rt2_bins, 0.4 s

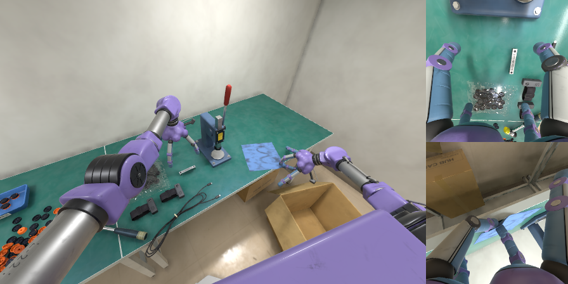R 534 -620 14, 55 46 -70, 43 56 71, 0, tips 0 -10 176, 140 0 163, 0 9 176, -139 0 164. L 736 -40 148, 0 0 -100, -49 -87 0, 195, tips 0 110 179, 110 0 179, 0 -110 179, -110 0 179. Camera 98 -27 784, 68 -23 -69, -32 -95 0

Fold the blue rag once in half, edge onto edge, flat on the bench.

0 126 125 132 128 128 128 255 128 137 123 117 128 137 128 116 121 138 128 138 128 128 128 128 128 128 0 128 128 128 128 128 128 128 128 128 128 128 128
